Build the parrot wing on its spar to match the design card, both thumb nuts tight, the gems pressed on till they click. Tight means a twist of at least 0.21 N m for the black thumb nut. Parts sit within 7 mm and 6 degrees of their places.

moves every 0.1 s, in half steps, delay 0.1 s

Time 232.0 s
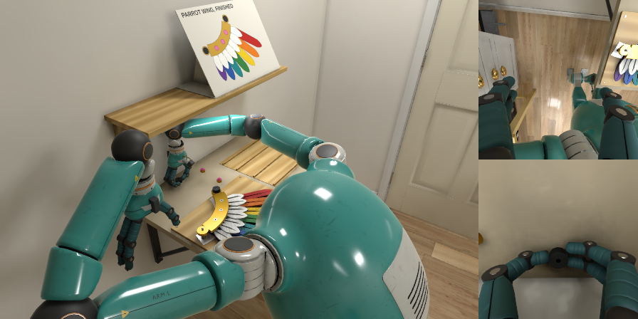C532 R439698519500600500445500416021t500480629i512518630m488519631e514637522 L449637382500600500558500582126t500575645i512426647m488426647e435615318

Rt500505498i500496499m500494498
Rt500505498
hold
Rt500506498i500498500m500493498
Rt500504498i500500501m500494498
Rt500503499m500495498
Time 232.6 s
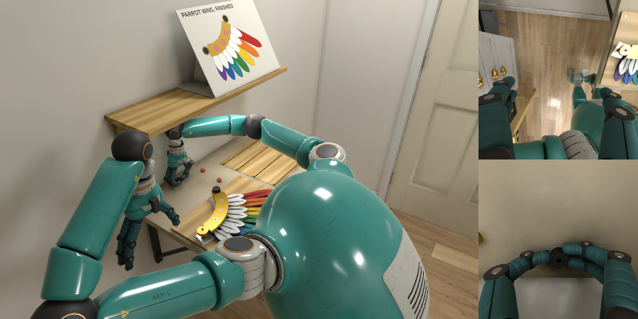C532 R439698519500600500445500416018t500481629i512514629m488519631e514637522 L449637382500600500558500582126t500575645i512426647m488426647e435615318

Rm500494498
R500498500t500504498i500499499m500493497
R500492500t500503499i500501500m500495498
R500484500
R500476500
R500478500
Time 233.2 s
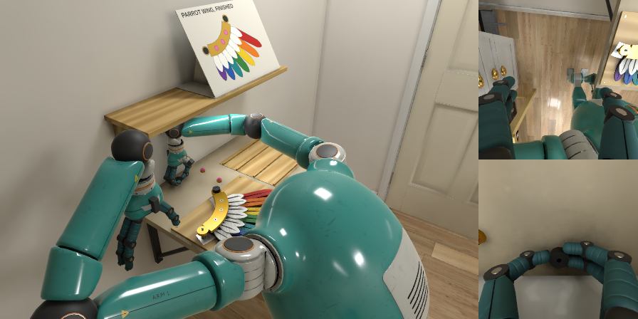C532 R439696519500600500445500416018t500481629i512514630m488519631e514637522 L449637382500600500558500582126t500575645i512426647m488426647e435615318

R500484500
R500492500
R500496500
hold
hold
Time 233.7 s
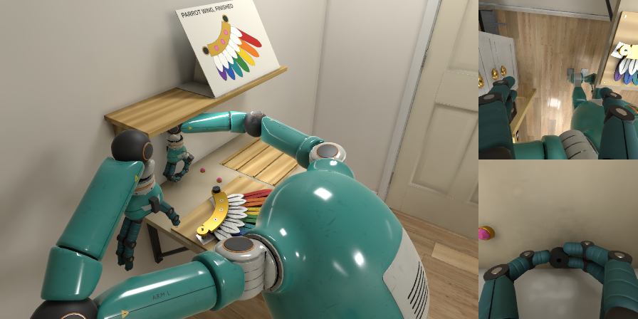C532 R439692519500600500445500416019t500481629i512515630m488519631e514635522 L449637382500600500558500582126t500575645i512426647m488426647e435615318

R502500494500488500500
R504498488500472500500
R509496476502448501500
R512496466502426501500
R514496460503410500500t500503498
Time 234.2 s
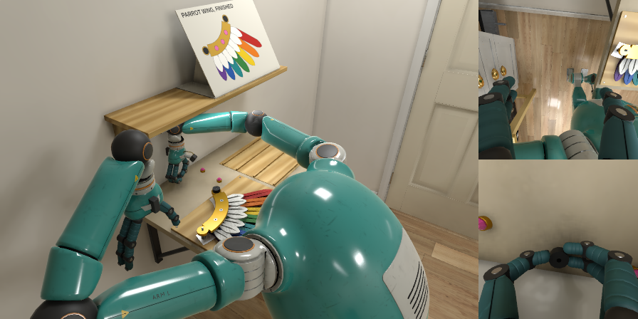C532 R440692516499600500464500407019t500481629i512515630m488519631e515635523 L449637382500600500558500582126t500575645i512426647m488426647e435615318

R516494457503402500500t500504498i500499500m500494498
R516492454503396500500i500499499
R517494452503394500500t500505497i500498499m500493497e503494502
R517494452503394500500t500506497i500498499e502494501
R518494455500396500500i500498499m500492496e502494501
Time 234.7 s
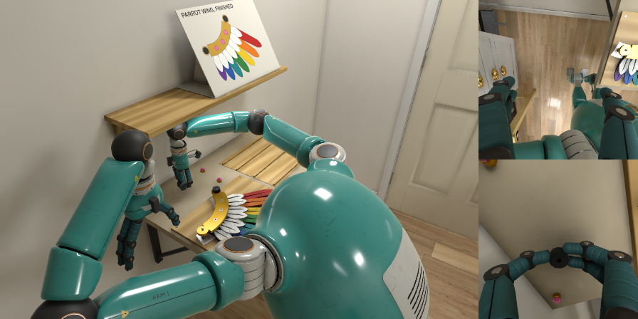C532 R445690503499600501560501420018t500481629i512514629m488519631e516634524 L449637382500600500558500582126t500575645i512426647m488426647e435615318

R516492454500396500500
R516494454502396501500t500507496i500498499m500491496
R517494452502394501500i500498500
R519494454503394500500
R517494452503394500500
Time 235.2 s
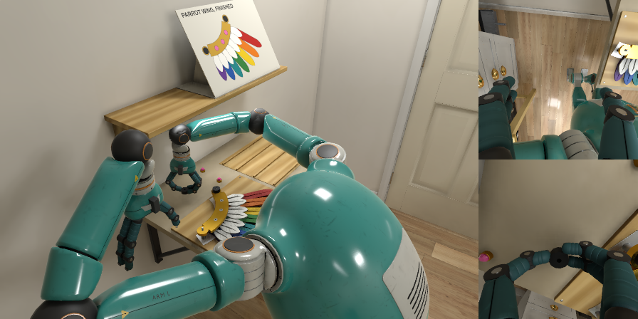C532 R449688491499600500600501505018t500481629i512513629m488519631e517633524 L449637382500600500558500582126t500575645i512426647m488426647e435615318

R516494454502396501500
R516494454502396501500
R518494455502394501500e489496491
R516494454503394500500e487494490
R517494452503396500500e487494490 Le501498498
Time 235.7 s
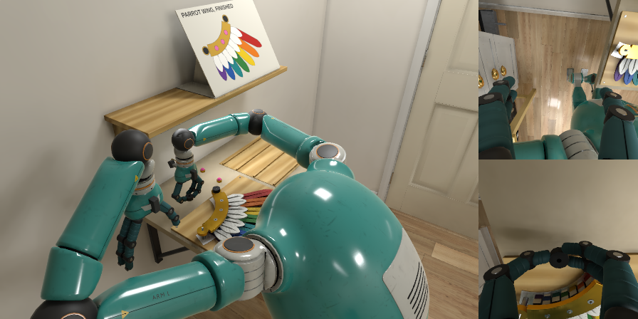C532 R454686479499600500551500586017t500481629i512513629m488519631e514633523 L449637382500600500558500582126t500575645i512426647m488426647e435615318

R519494454500396500500
R518492455500394500500
R518496455502394501500
R517494452502394501500
R517492452502394501500
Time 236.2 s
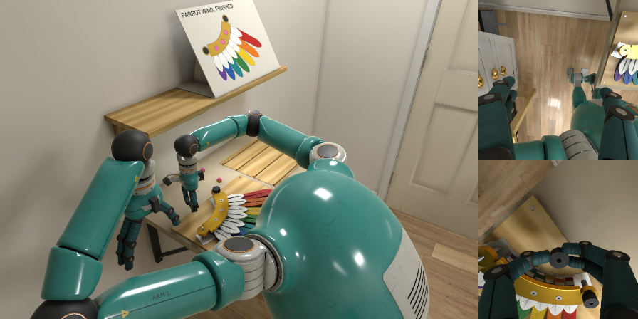C532 R458685466499600500457500590017t500481629i512513629m488519631e511633520 L449637382500600500558500582126t500575645i512426647m488426647e435615318

R516492454502396501500i500500501
R516494454502396501500e481492479
R516494454502396501500
R518494455500394500500
R518494455500396500500
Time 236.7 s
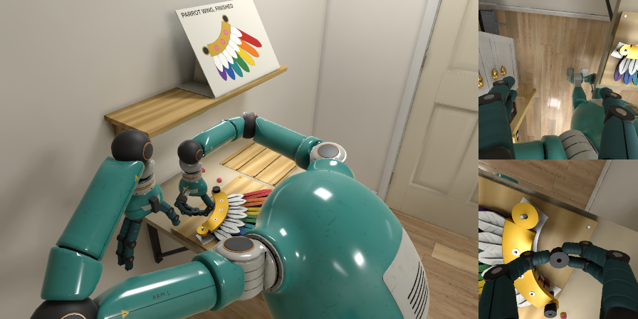C532 R463683454499600500401499515018t500481629i512513630m488519631e506632515 L449637382500600500558500582126t500575645i512426647m488426647e435615318

R517496460502408501500
R513498464502422501500
R509500476500446500500
R506502487500468500500
R502502497500486500500
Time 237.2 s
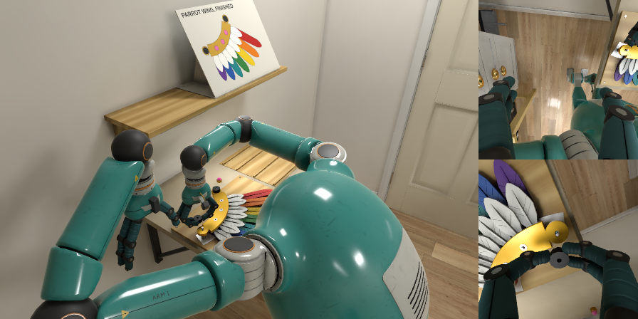C532 R466682445499600500413499450017t500481629i512513630m488519631e502633510 L449637382500600500558500582126t500575645i512426647m488426647e435615318

Rt500505497i500501500m500492496
hold
hold
R502500494
R507500488
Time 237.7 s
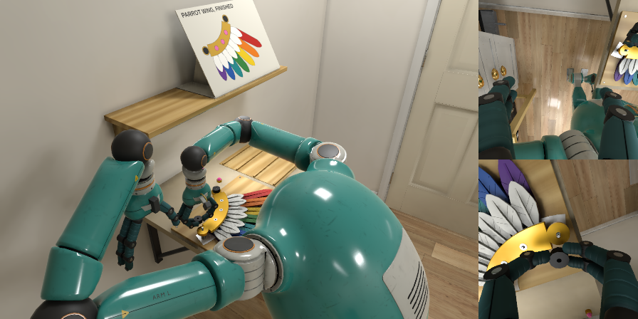C532 R466682445499600500417499445018t500481629i512514630m488519631e502634510 L449637382500600500558500582126t500575645i512426647m488426647e435615318

R513500480t500504498i500501501m500494497
R516500477
R513504477
R511506483t500503498i500499499m500494498
R505510491
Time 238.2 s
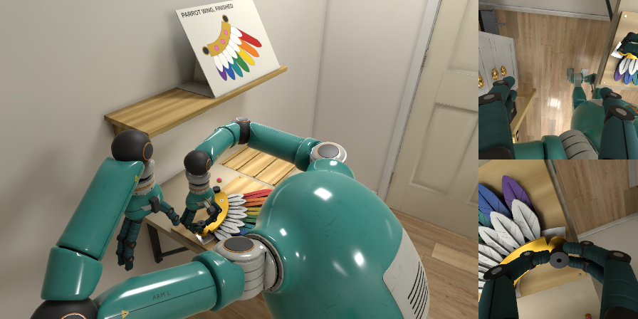C532 R469683439499600500417499445018t500481629i512514631m488519631e500634507 L449637382500600500558500582126t500575645i512426647m488426647e435615318

R502514497
R500514500
R500510500
Rt500504499
Rt500505498m500493497
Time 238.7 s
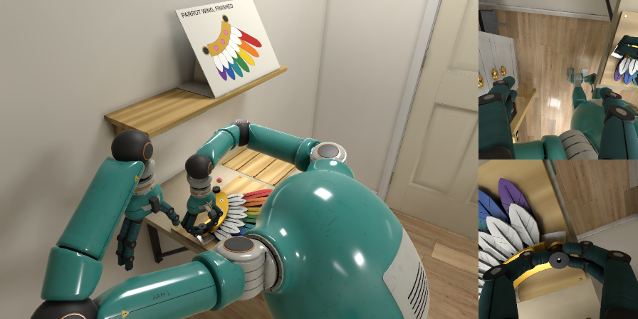C532 R470685439499600500417499445018t500481629i512514630m488519631e499635507 L449637382500600500558500582126t500575645i512426647m488426647e435615318

Rt500506498
Ri500499499m500492497
R499504502500508500500t500508497i500497499m500491497
R499502502500546497500t500508496m500490496
R499498502500588497500i500497499e500490500
R498498503500608497500t500508496
R498498503498612499500m500489495
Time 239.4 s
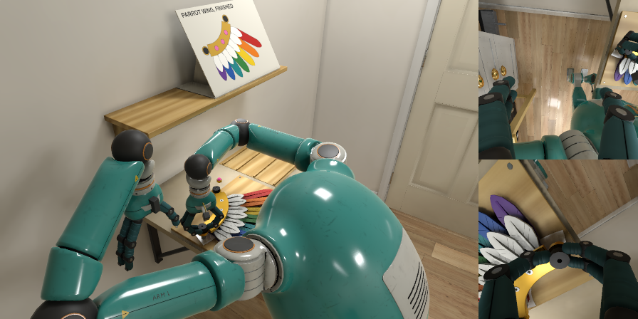C532 R470685438500600500403500474017t500482629i512513630m488519631e499634506 L449637382500600500558500582126t500575645i512426647m488426647e435615318

R498498503498612499500
R498498503498614499500
R499498504500614497500e503486502
R499498504500614497500
R501498506501612498500
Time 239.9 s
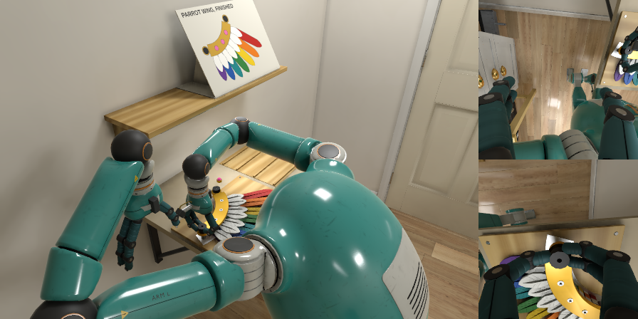C532 R469685438500600500422500562017t500482629i512513630m488519631e499632506 L449637382500600500558500582126t500575645i512426647m488426647e435615318

R502498504500612500500
R502498504500614500500
R503498505498614499500
R505498504498614499500
R505498504498614499500e504480501
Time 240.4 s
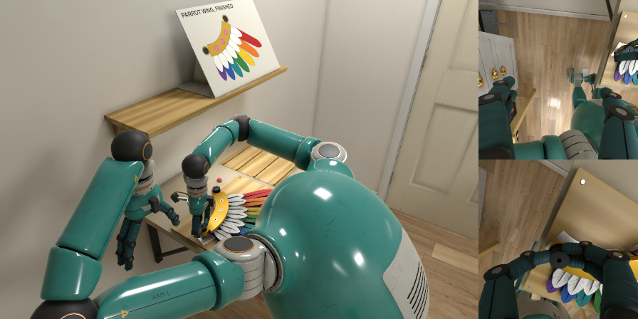C532 R468685440500600500524500597017t500482629i512513630m488518631e500630507 L449637382500600500558500582126t500575645i512426647m488426647e435615318

R504498501500612497500t500509495i500499500
R504498501500612497500
R506498499498612499500
R506498499498612499500
R504498498498612499500
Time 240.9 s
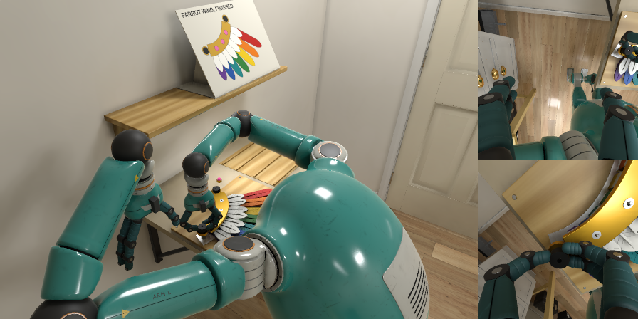C532 R468685441500600500596500528017t500482629i512513630m488518631e501627508 L449637382500600500558500582126t500575645i512426647m488426647e435614318

R504498498500614497500
R504496498500614497500
R502496497498614499500
R502498497498612499500e504480498
R501498496498612499500
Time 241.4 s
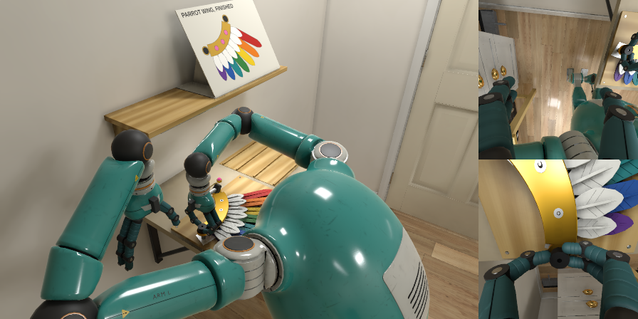C532 R470685441500600500573500432017t500482629i512513630m488519631e502624508 L449637382500600500558500582126t500575645i512426647m488426647e435614318

R501496496498612499500
R500496497498606499500
R498498499498566499500
R498498499500524500500
R497496500500504500500
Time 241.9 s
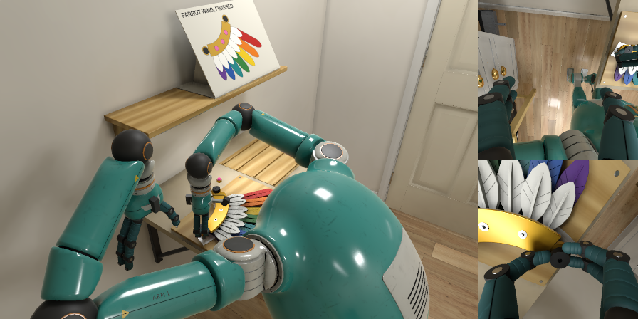C532 R470685440500600500492500400017t500482629i512513630m488519631e502620507 L449637382500600500558500582126t500575645i512426647m488426647e435615318

hold
Rt500506496i500499500m500492496
R494498498t500502499m500497499
R491498498500488500500t500499500i500501500m500501500
R491498498499450502500t500498500i500502500m500502500
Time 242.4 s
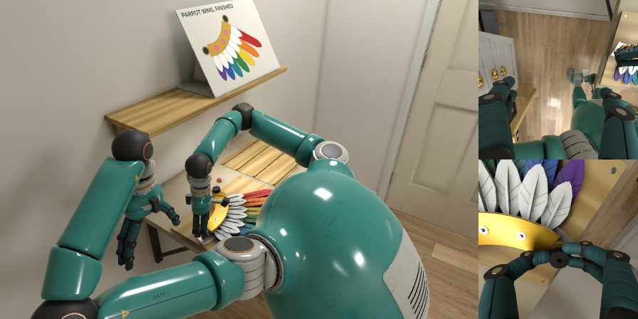C532 R470685440500600501491501400018t500481629i512513630m488519631e502620507 L449637382500600500558500582126t500575645i512426647m488426647e435615318

R493498499500410503500t500497500i500504500m500504500
R494498501500390503500t500496500i500505500m500505500
R497500500502386501500t500496500i500508500m500503500e497512500
R500500500502388501500t500497500
R500500500502388501500t500499500i500504500m500500499
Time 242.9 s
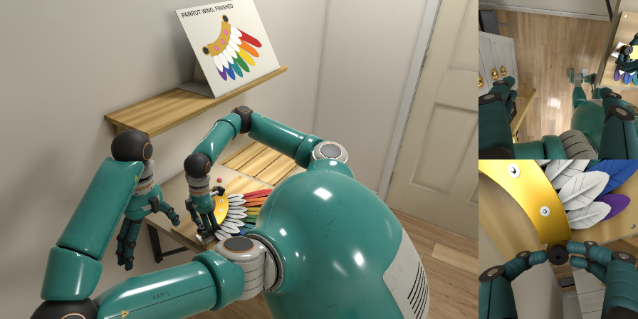C532 R469685440500600500569500428029t500476630i512521631m488523632e501623507 L449637382500600500558500582126t500575645i512426647m488426647e435615318

R500500500502388501500
R500500500502388501500t500501500e497510498
R500500500500388500500
R500500500500388500500
R500500500502388501500
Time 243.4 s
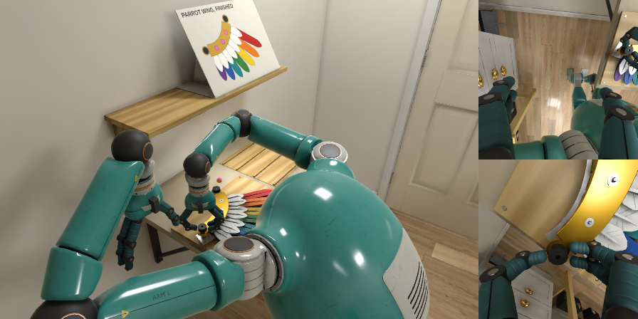C532 R469684440501600500597500523030t500476630i512523631m488523631e500627507 L449637382500600500558500582126t500575645i512426647m488426647e435615318

R500500500500386503500e498508499
R501502498500386503500
R500500500502388501500
R500500500502388501500
R500500500502388501500
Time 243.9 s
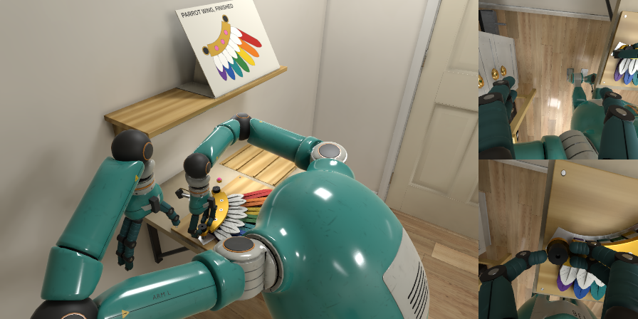C532 R469684440500600501529499596030t500476630i512523631m488523631e500630507 L449637382500600500558500582126t500575645i512426647m488426647e435615318

R502500501502388501500e500502500
R500500500500388500500
R500500500500388500500
R500500500500388503500
R500500500500388503500
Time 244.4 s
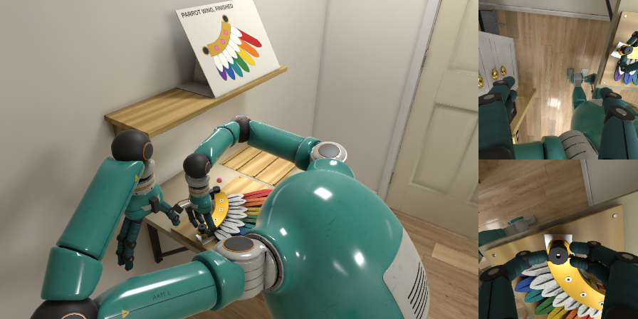C532 R469685440501600501440500580030t500476630i512523631m488523631e500632507 L449637382500600500558500582126t500575645i512426647m488426647e435614318

R500500500502388501500
R500500500502388501500
R500500500500388500500e500500500
R500500500500386500500
R500500500502388501500
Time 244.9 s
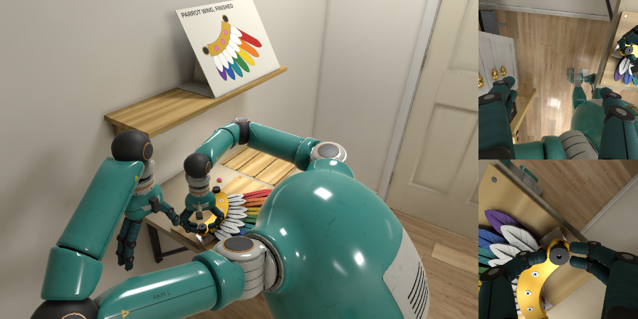C532 R469685440500600500402500479030t500476630i512523631m488523631e500634507 L449637382500600500558500582126t500575645i512426647m488426647e435614318

R500500500500388503500
R500500500500396503500
R500500500500434500500
R500500500501476498500
hold
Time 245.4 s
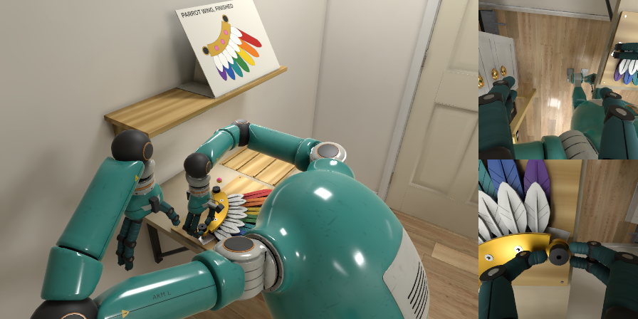C532 R469685440500600500447500415030t500476630i512523631m488523631e499636507 L449637382500600500558500582126t500575645i512426647m488426647e435615318

R500500500500500500500
hold
Rt500504500i500496500m500496500
Rt500505500i500495500m500495500
Ri500495500m500495500
Rt500498500i500495500m500495500
Ri500495500m500495500
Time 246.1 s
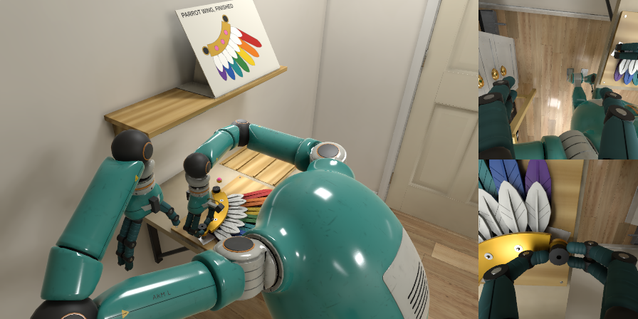C532 R469685440500600500449500414022t500480630i512519631m488519631e499636507 L449637382500600500558500582126t500575645i512426647m488426647e435615318

Ri500500499m500495500
Rt500503499i500498499m500499499
Rt500506497i500496497m500497497
Rt500509496i500494497m500495496
Rt500504498i500496498m500496498
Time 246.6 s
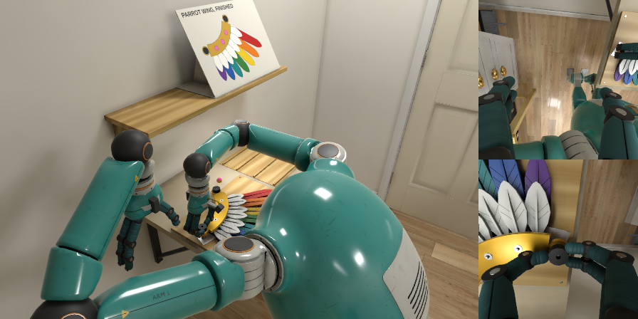C532 R469685439500600500449500414020t500480629i512517630m488517630e499636507 L449637382500600500558500582126t500575645i512426647m488426647e435615318

R500500500500508500500t500504498i500495498
R500500500500546500500i500496498
R500500500500588500500
R502500501498608499500
R502500501498612499500e502488501
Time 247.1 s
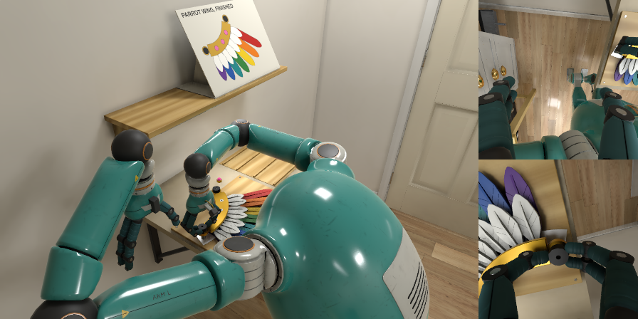C532 R469685439500600500417500444020t500480629i512517630m488517630e499635507 L449637382500600500558500582126t500575645i512426647m488426647e435615318

R502500501500614497500i500495498m500495498
R502500501500614497500t500505498i500494498
R502500501498612499500i500493497m500494497
R502500501498612499500t500507497i500492497m500493497
R502500501500614497500
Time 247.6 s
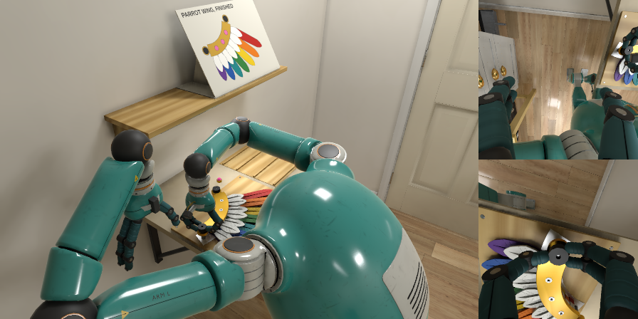C532 R469685439500600500410500543020t500480629i512517630m488516630e500633507 L449637382500600500558500582126t500575645i512426647m488426647e435615318

R502500501500614497500
R502500501498612499500
R503500500498612499500e503486502
R503500500498614499500
R503500500498614499500
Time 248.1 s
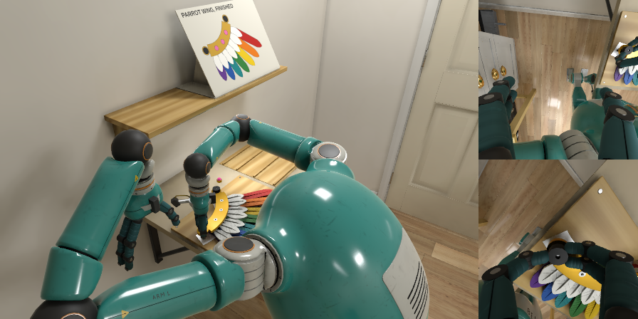C532 R469685440500600501492499600019t500480629i512516630m488516630e500631507 L449637382500600500558500582126t500575645i512426647m488426647e435615318

R503500500498614499500
R501500498498614499500
R501500498498612499500
R500498500498612499500e501486498
R500498500498614499500
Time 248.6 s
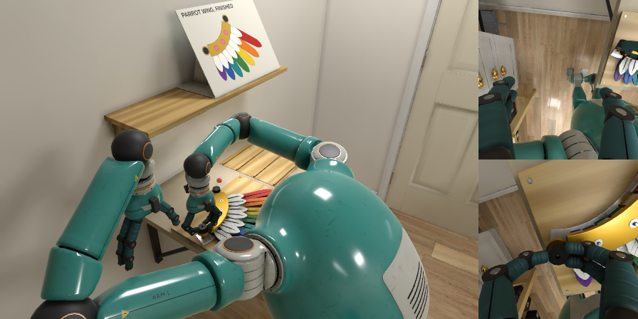C532 R469685440500600501583500556019t500480629i512516630m488516630e500629507 L449637382500600500558500582126t500575645i512426647m488426647e435615318

R500500500498614499500
R500500500498612499500
R500498500498612499500
R500498500500614500500e503480500
R500500500500614500500
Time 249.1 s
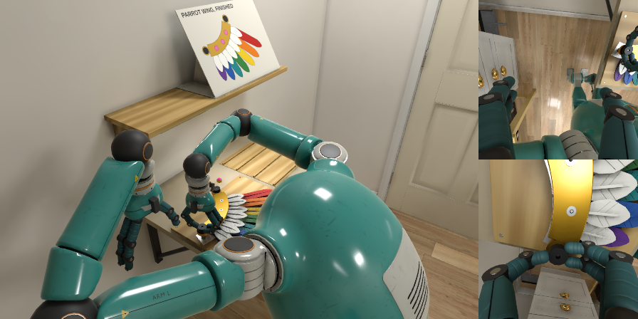C532 R469685440501600500594500466019t500480629i512516631m488516631e501626507 L449637382500600500558500582126t500575645i512426647m488426647e435615318

R500498500498614499500
R500498500498614499500
R500498500498612499500
R500498500500604500500
R500498500500566500500
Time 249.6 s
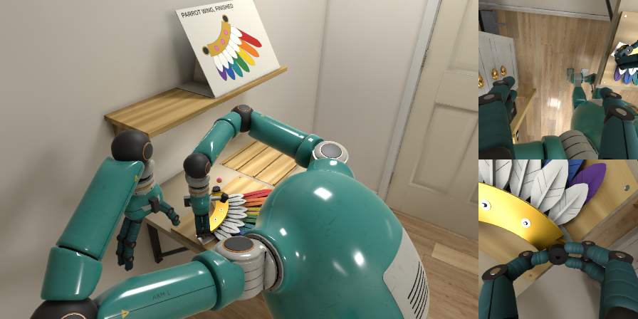C532 R469685439500600500508500400019t500480629i512516631m488516631e501622507 L449637382500600500558500582126t500575645i512426647m488426647e435615318

R500498500500526500500
Ri500493497m500495498
Rt500505498i500494497m500496498
hold
hold
R502498501
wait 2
R502498501500498500500t500503499i500497498m500498499
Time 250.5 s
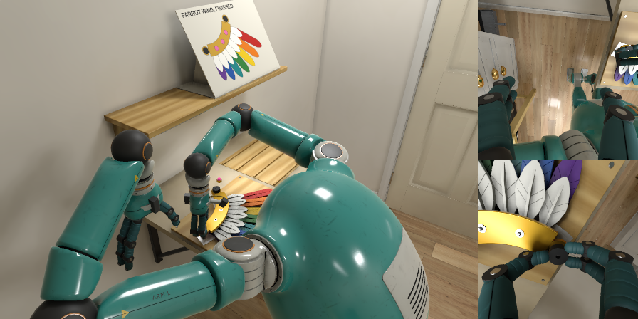C532 R469685440500600500488500401019t500480629i512517631m488516631e501621507 L449637382500600500558500582126t500575645i512426647m488426647e435615318

R502498501500488500500t500499500i500499500m500499500
R502498501500450500500t500498500i500501500m500502500e502498501
R501498498502412501500t500497500i500503500m500503500
R500500500502392501500t500496500i500504500m500504500
R500502500502388501500i500505500m500504500
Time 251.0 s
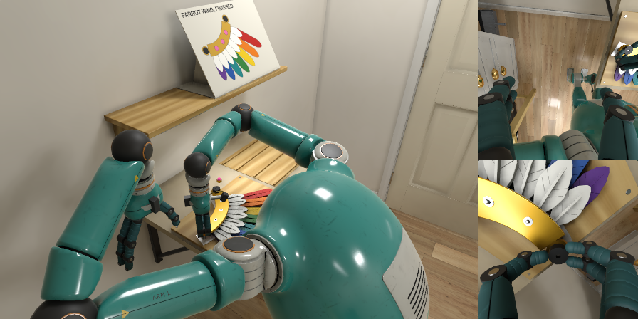C532 R469684439500600500532500405024t500477629i512518631m488519631e501621507 L449637382500600500558500582126t500575645i512426647m488426647e435615318

R500500500502388501500i500504500m500504500
R501500498502386501500t500499500
R500500500500386500500t500501500m500502499
R500500500500388500500e500506503
R500500500500388503500
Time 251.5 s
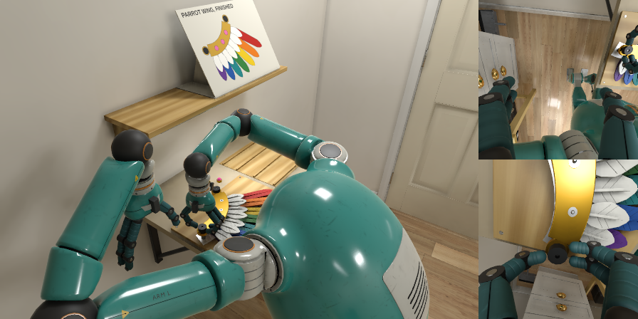C532 R469684440500600500596500470031t500475629i512523631m488523631e501626507 L449637382500600500558500582126t500575645i512426647m488426647e435615318

R500500500500388503500
R500500500502386501500
R500500500502386501500
R500500500502388501500
R500500500502388501500
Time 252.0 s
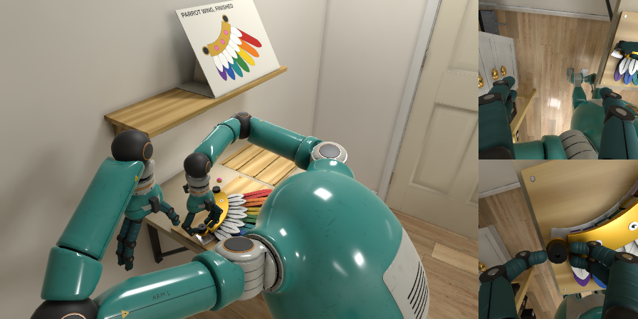C532 R469684440500600500566500575030t500476629i512523631m488523630e500628507 L449637382500600500558500582126t500575645i512426647m488426647e435615318

R500500500502388501500e498506499
R500502500500388500500
R500500500500388500500
R500500500500388503500
R500500500500386503500
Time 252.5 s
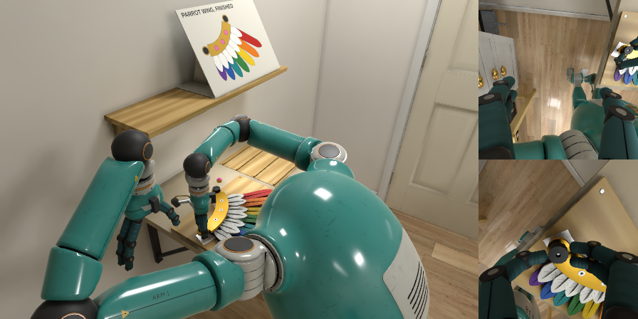C532 R469684440501600500479500598030t500476629i512523631m488523630e500631507 L449637382500600500558500582126t500575645i512426647m488426647e435615318

R500500500502386501500e500500500
R500500500500388500500
R500500500500388500500
R500502500502388501500
R500500500500388503500
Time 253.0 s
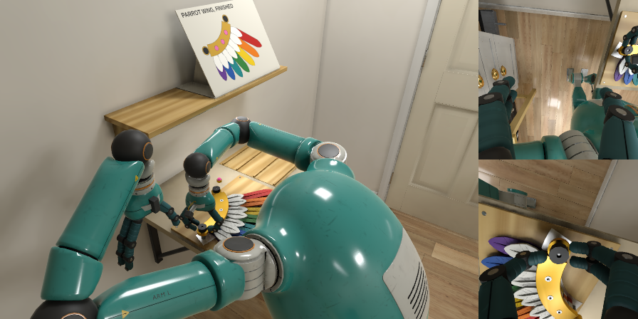C532 R469684440500600500405500530030t500476629i512523631m488523630e500633507 L449637382500600500558500582126t500575645i512426647m488426647e435615318

R500500500500388503500
R500500500502388501500
R500500500502386501500
R500500500502394501500e500500500
R500500500500434500500
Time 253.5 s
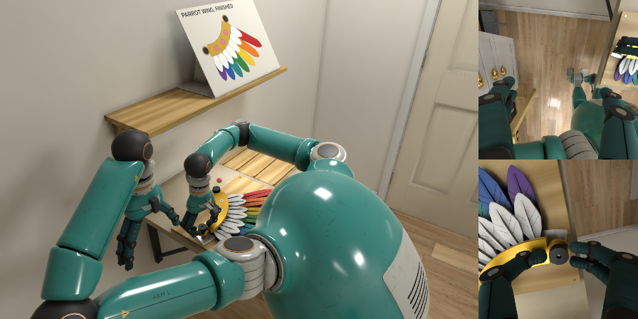C532 R469684440500600500433500426030t500476629i512523631m488523630e499636507 L449637382500600500558500582126t500575645i512426647m488426647e435615318

R500500500500476500500
R500500500
hold
Rt500505500i500495499m500496500
Ri500494499m500495500
Rt500505500m500495500
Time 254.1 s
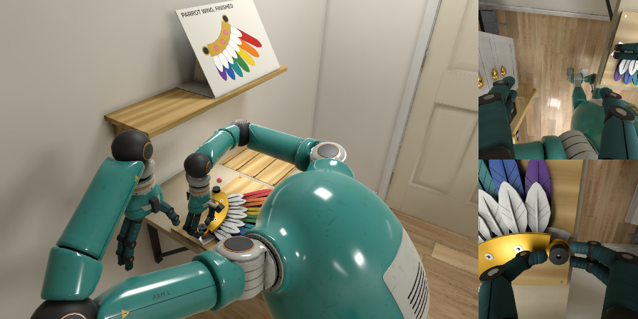C532 R469684440500600500449500414030t500476629i512523631m488523630e499635507 L449637382500600500558500582126t500575645i512426647m488426647e435615318

Rt500501500i500495500m500495500
Rt500497500i500495500m500499500
Ri500495500
Rt500501499i500500499m500498499
Rt500505498i500498498m500496498
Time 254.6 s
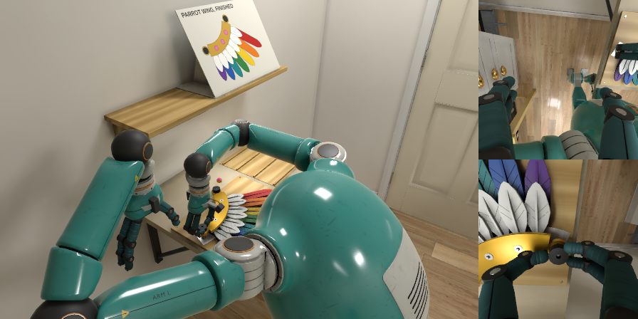C532 R469684439500600500448500414022t500478630i512515631m488519631e499635507 L449637382500600500558500582126t500575645i512426647m488426647e435615318

R502500501500508500500t500508497i500496498m500494498
R502500501500546500500t500505498i500496498m500495498
R500500500498588499500t500505498i500495498m500494498
R499500502500608497500
R500500503500612497500t500506498i500494498
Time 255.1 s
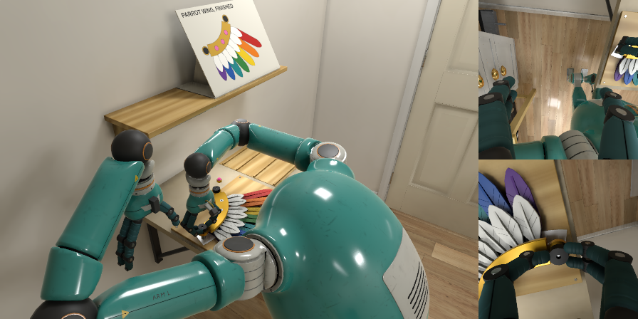C532 R469684439500600500423500436019t500481629i512516630m488518630e499635507 L449637382500600500558500582126t500575645i512426647m488426647e435615318

R500500503500614500500t500506497i500493497m500493497
R500500503498614499500t500507497
R500500503498614499500m500492497e502490501
R502500501500612497500
R503500502500612497500
